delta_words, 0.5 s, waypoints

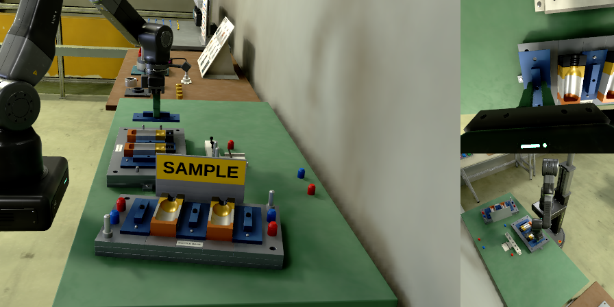R -195 454 1437, 0 100 0, 12 0 -99, 16. Base. Camera 1412, 2 37 93, 100 -6 0

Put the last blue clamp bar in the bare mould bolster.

R left 11 down 6 near 31 tipaway 0 close 16 B500500500
